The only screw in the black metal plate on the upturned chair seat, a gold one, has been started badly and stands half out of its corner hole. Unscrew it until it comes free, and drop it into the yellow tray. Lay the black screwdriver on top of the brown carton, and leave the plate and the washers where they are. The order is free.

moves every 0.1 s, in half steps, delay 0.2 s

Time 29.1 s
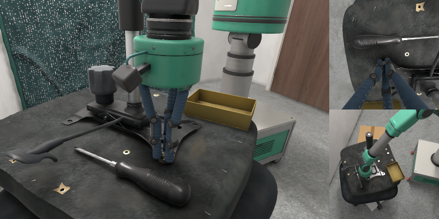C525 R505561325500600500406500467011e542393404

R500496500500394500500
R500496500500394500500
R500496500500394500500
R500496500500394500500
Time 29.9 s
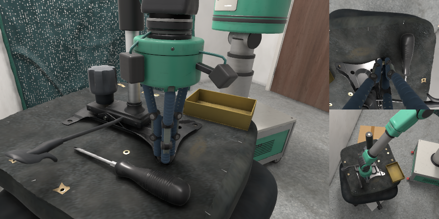C525 R505561325500600500529500404011e542393404

R500496500500396500500
R500496500500396500500
R500496500500394500500
R500496500500394500500
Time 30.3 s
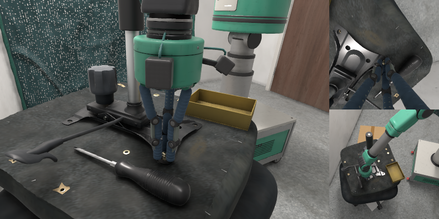C525 R505561326500600500587500450011e542393404

R500496500500394500500
R500496500500396500500
R500496500500396500500
R500496500500396500500
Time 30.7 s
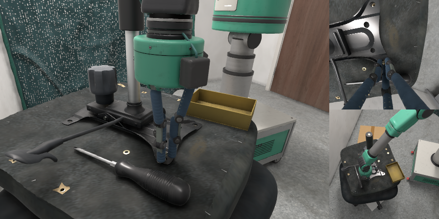C525 R505561326500600500597500524011e542393404

R500496500500394500500
R500496500500394500500
R500496500500394500500
R500496500500396500500
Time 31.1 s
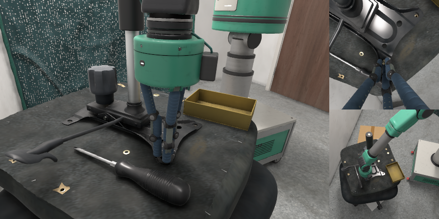C525 R505561326500600500554500584011e542393404

R500496500500396500500
R500496500500394500500
R500496500500394500514
R500496500500394500508
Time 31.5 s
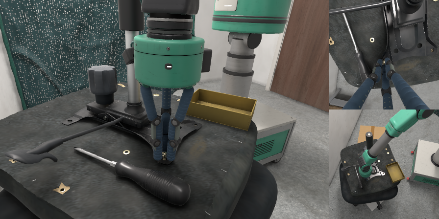C525 R505561326500600500482500598011e542393404

R500496500500408500500
R500496500500446500500
R500496500500482500500
hold
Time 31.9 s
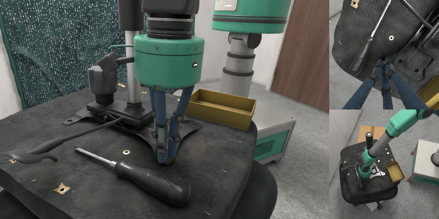C525 R505561325500600500424500565012e542392404

R501502503500500500500
hold
hold
R500500500500542500500
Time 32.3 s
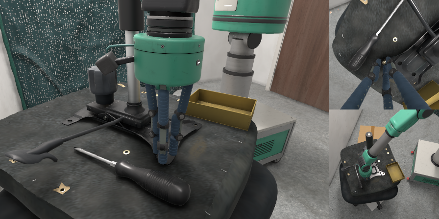C525 R505560325500600500422500562019e542392404

R500500500500584500500
R502500501500604500500
R502500501500606500500
R500500500500606500500
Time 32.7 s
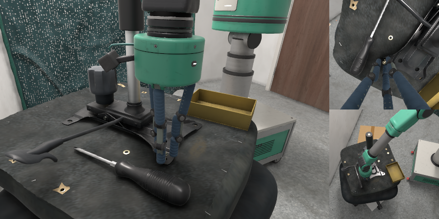C525 R504560325499600500450500587019e543392404

R498500499498606499500
R500498500498606499500
R499498502501604498500
R500500500501604498500
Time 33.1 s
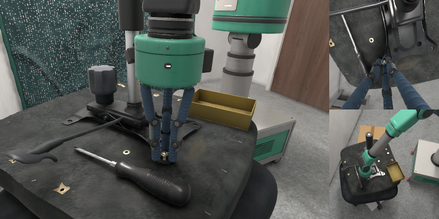C525 R505560325500600500524500597019e542392404

R500500500500604500500
R502498501500606500500
R499498502500606500500
R499500502500606500500
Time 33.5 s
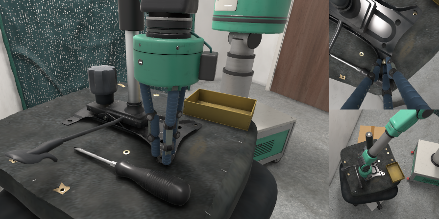C525 R505560325500600500578500562019e542393404

R501500503500604500500
R501498498500604500500
R500498500500606500500
R500498500500606500500
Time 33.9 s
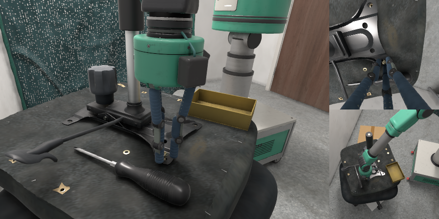C525 R505560326500600500598500482019e542392404

R500500500500606500500
R500500500500606500500
R500500500500606500500
R500498500498604499500
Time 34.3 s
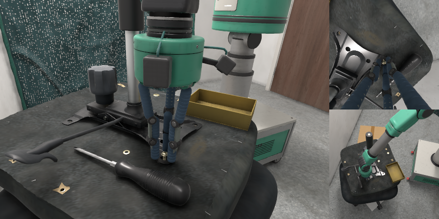C525 R505560325500600500558500419019e542393404

R500498500500606500500
R501500503500606500500
R502500501500604500500
R501500503500604500500
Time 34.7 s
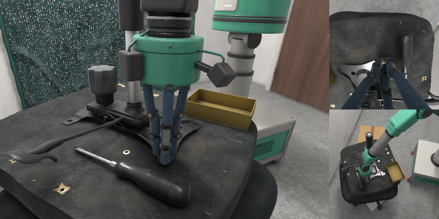C525 R504560325500600500496500400019e542392404

R502500501500606500500
R500500500500606500500
R500500500500606500500
R500500500500604500481
